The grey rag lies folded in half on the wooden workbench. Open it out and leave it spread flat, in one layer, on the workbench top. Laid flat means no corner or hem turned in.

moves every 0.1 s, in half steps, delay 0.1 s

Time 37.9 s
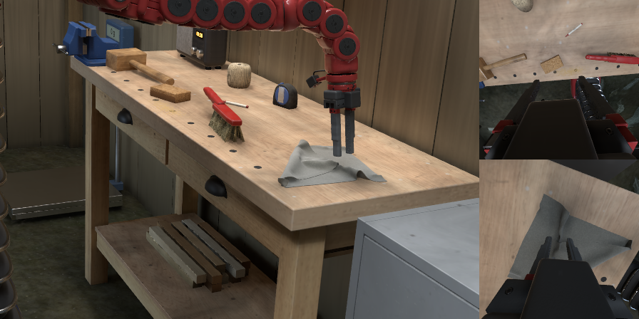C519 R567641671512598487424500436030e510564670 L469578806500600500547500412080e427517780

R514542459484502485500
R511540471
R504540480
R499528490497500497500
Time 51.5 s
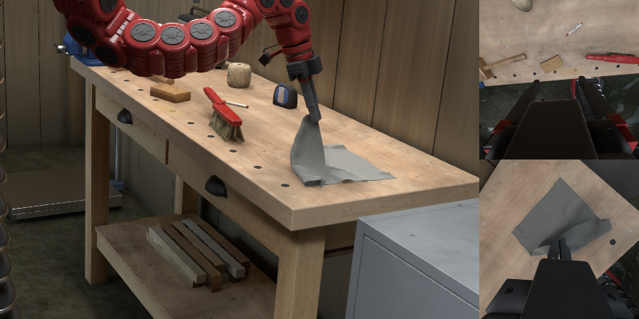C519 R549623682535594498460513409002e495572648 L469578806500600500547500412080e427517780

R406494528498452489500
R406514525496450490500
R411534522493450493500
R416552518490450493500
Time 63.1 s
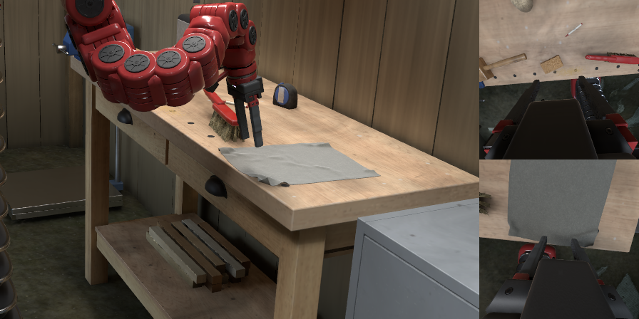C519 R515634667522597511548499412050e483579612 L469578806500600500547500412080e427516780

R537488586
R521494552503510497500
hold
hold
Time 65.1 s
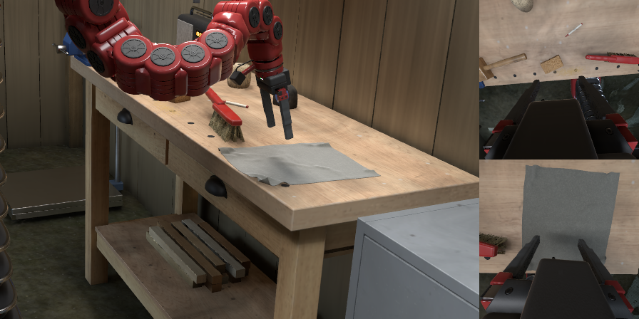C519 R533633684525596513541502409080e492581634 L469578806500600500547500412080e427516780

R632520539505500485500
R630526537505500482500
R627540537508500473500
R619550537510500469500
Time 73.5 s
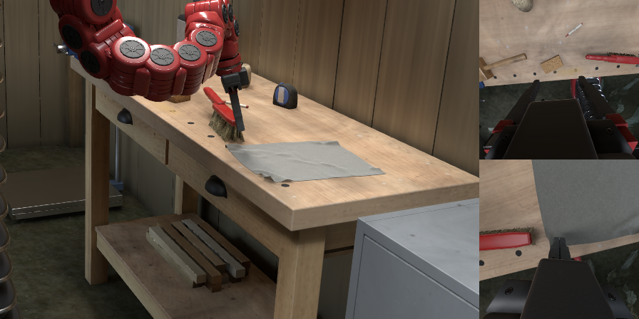C519 R510636696526596509516505401008e485582643 L469578806500600500547500412080e427516780

R554476467500482492528e512498469
hold
hold
hold
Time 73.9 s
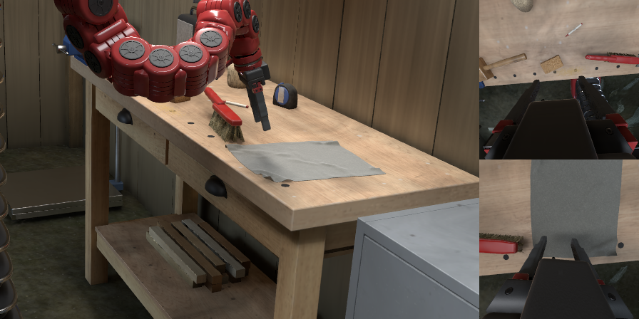C519 R521631690529595513529504404050e488580635 L469578806500600500547500412080e427516780

hold
hold
hold
R522506515501498501460
R544514533500496503460
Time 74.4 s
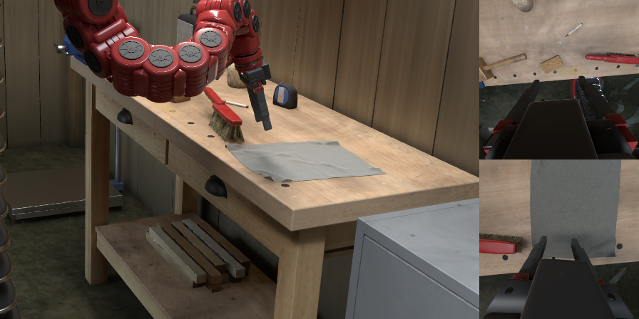C519 R521631690530594513530504405050e488580635 L469578806500600500547500412080e427516780

R570518555499494501460e514516577
R585518565499494499468
R594518574499494496500
R598520578497494491500
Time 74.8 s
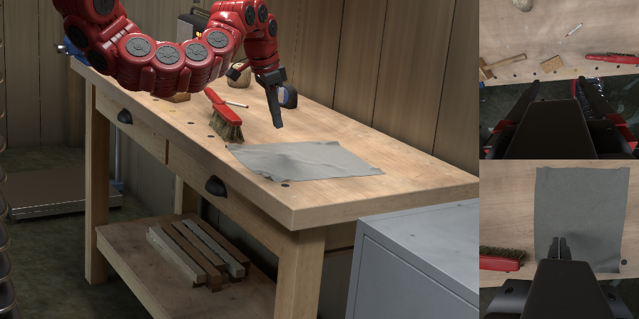C519 R532634698528595514532505405000e490582644 L469578806500600500547500412080e427516780

R600522581501494486500
R598530578501494480500
R599538577504494472500
R594548571505494465500
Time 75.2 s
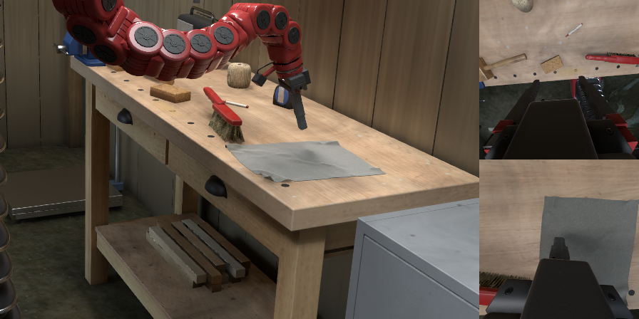C519 R548638711532593516535504406000e491581663 L469578806500600500547500412080e427516780

R573552558
R550552539502496479500
R530540524
R522528512500498489500
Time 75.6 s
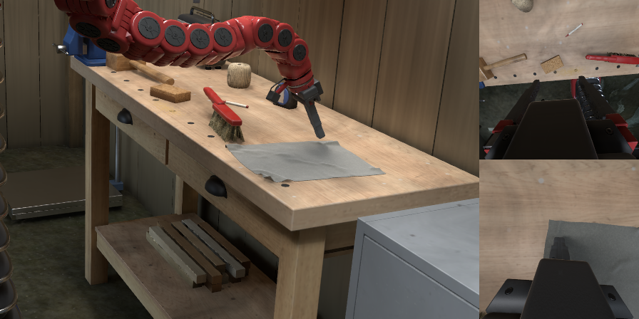C519 R560646720543589519537502407000e489583677 L469578806500600500547500412080e427516780

R528514509
R535506508503500492500
R544502509503500492500
R542500510503500492500
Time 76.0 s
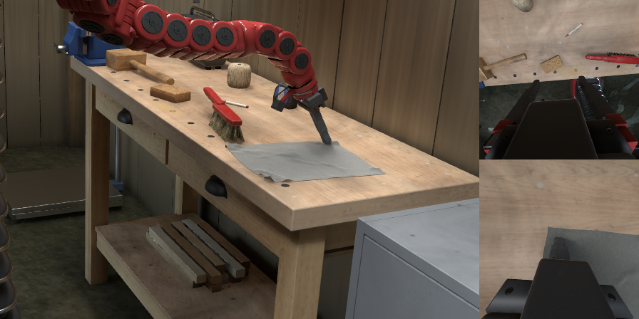C519 R565649721546587519537501407000e490582682 L469578806500600500547500412080e427516780

R532500508
R520502504
R508502503
R503500497
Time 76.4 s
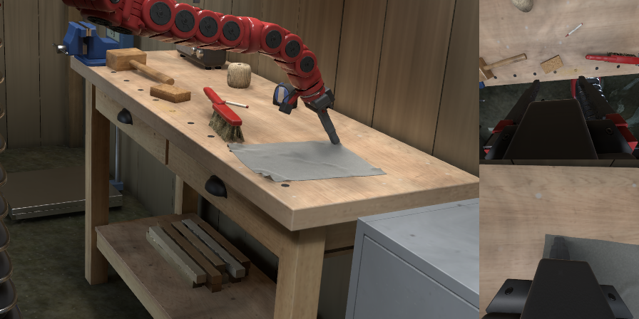C519 R570649723549585520537500407000e493578686 L469578806500600500547500412080e427516780

R497488497
R495474491499498501513
R481456471494496508500
R465448445487494518500
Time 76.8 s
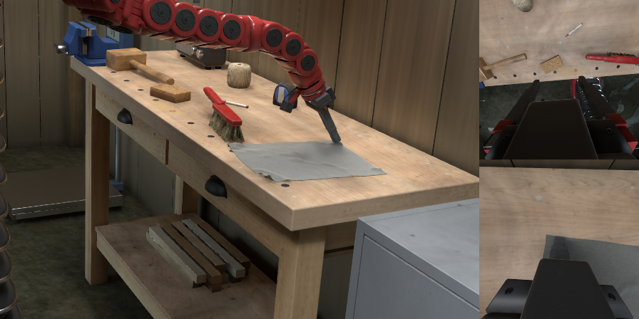C519 R570647723548585520538500407005e493577686 L469578806500600500547500412080e427516780

R449446416483490526500
R437452397482488530500e512484428
R426466380483484532500
R421474374486482529500
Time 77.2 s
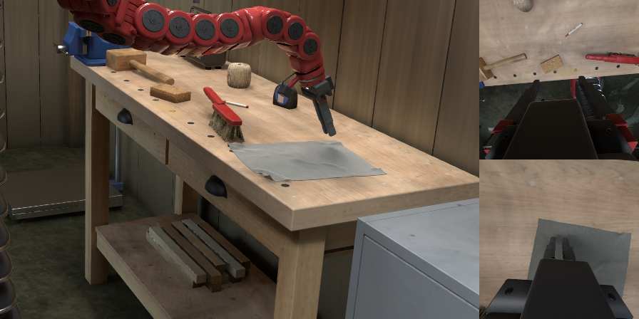C519 R562640711537592515542498409013e493577677 L469578806500600500547500412080e427516780

R421482368491482522500
R418490368494482517500
R417498370495480513500
R411508372497480511500e496524329 Le504496499
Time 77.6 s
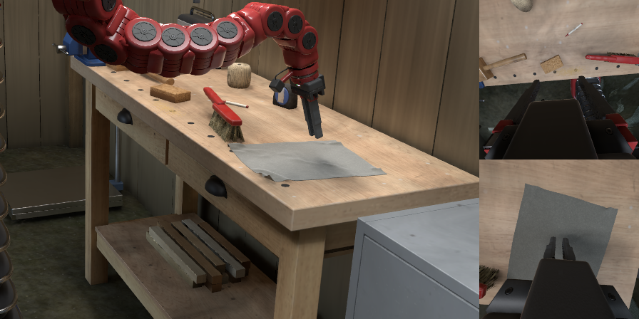C519 R551637692527595513550498414013e494578655 L469578806500600500547500412080e427516780

R411516372500480511500e487540340
R413520371501482510500e476550348
R415528371501482510500
R419530378501482507500
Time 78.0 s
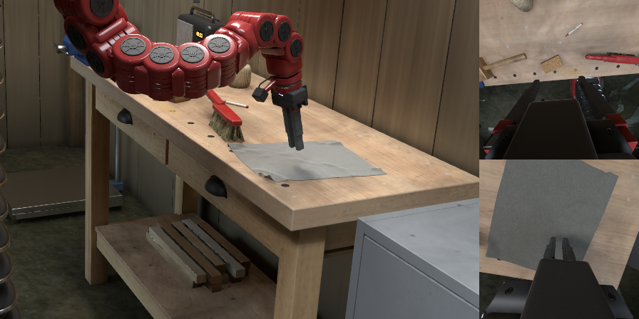C519 R538640673522597514559498419013e493582629 L469578806500600500547500412080e427516780

R438526410
R460518445
R481508474501496504500 L499498499
hold
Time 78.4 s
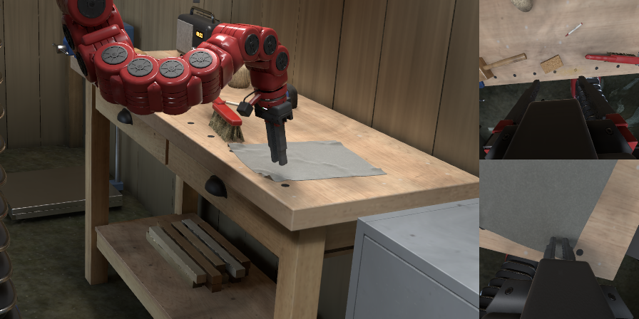C519 R530644660519597515564499423013e486586612 L469578805500600500547500412080e427515780

hold
hold
hold
hold
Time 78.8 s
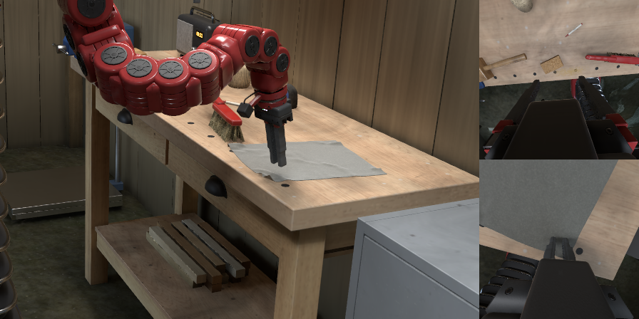C519 R529644659518597516564500423013e485587611 L469578806500600500547500412080e427515780

hold
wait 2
R495514494500500500505
R491530487
R487534480e479528489 L497498497
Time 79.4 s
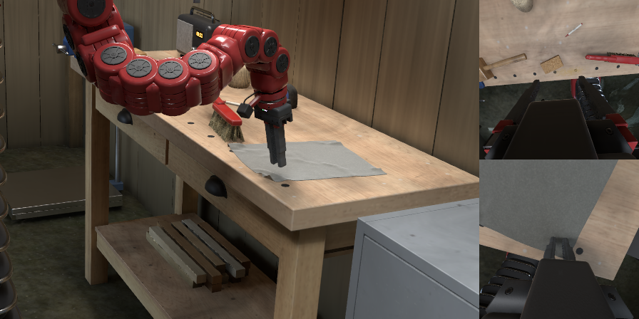C519 R529645659518597516564500423014e485587611 L469578806500600500547500412080e427515780

R482524475e476530486
R480514470 Le504508502
R476506468
R474502467
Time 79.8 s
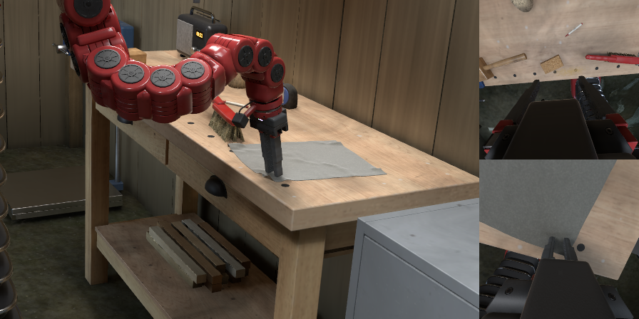C519 R527649656518597516564500423018e482591609 L469578806500600500547500412080e427516780

R476502468
R480504475
R485506484
hold
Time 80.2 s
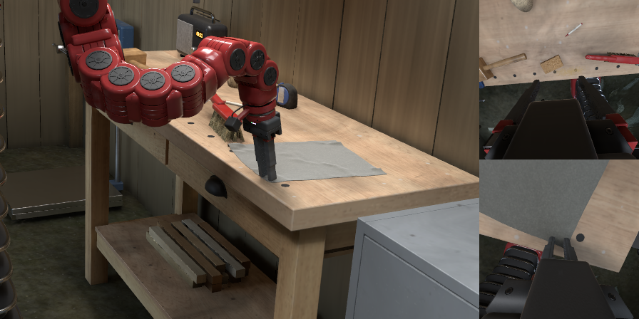C519 R523650651518597516564500423018e478592605 L469578806500600500547500412080e427517780

R496500496
R496488496
R496470496e509476492
R497442494497504497500
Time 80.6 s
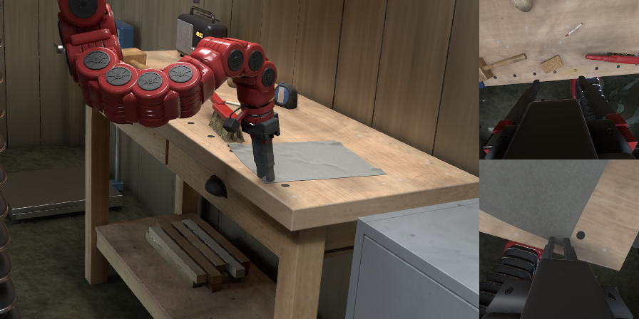C519 R522649651518597516564500423018e477592604 L469578806500600500547500412080e427517780

R502416493495508494540
R508392488496512490540e525428485
R512378481496512487540e529418481
R524370470499514484540e527412470
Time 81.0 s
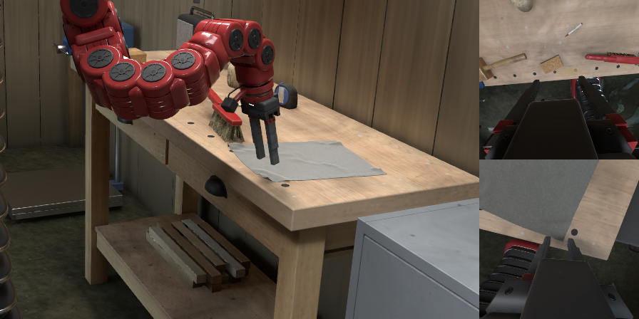C519 R523637650523597513561496421042e479585602 L469578806500600500547500412080e427517780

R531376460502514485531e524418464
R527410464502512487500e512438469
R516448477
R506476489
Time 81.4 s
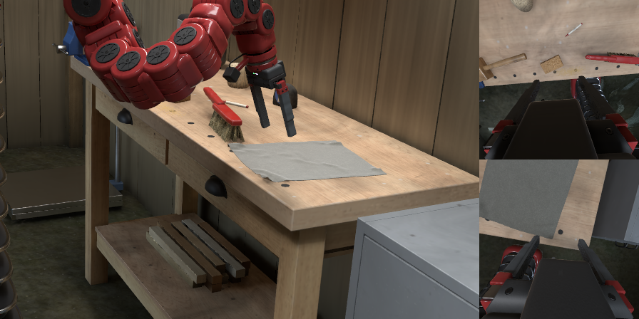C519 R527620645531594512555492417080e482572597 L469578806500600500547500412080e427517780

hold
hold
hold
hold
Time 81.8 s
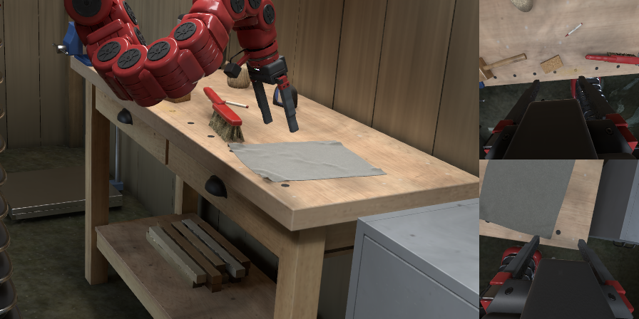C519 R528618644532594511554492417080e483570596 L469578806500600500547500412080e427517780

hold
hold
hold
hold
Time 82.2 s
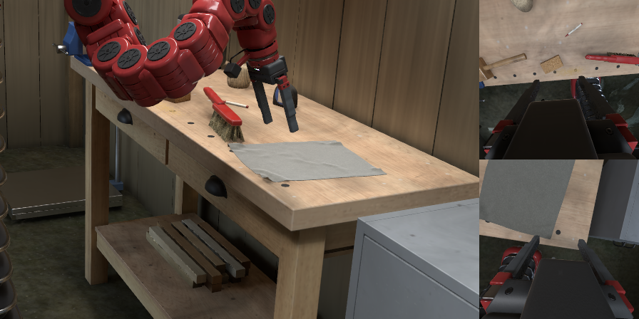C519 R528618644532594512554492416080e483570596 L469578806500600500547500412080e427517780

hold
hold
hold
hold
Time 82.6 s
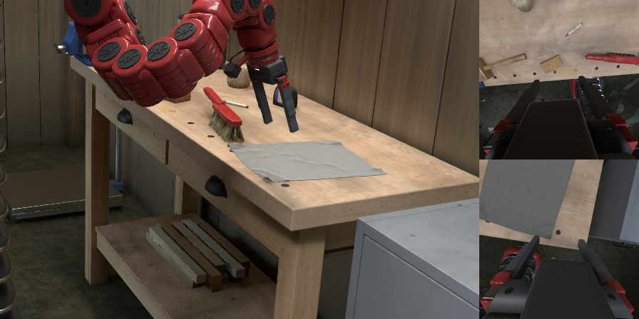C519 R528618644532594511554492416080e483570596 L469578806500600500547500412080e427517780

done
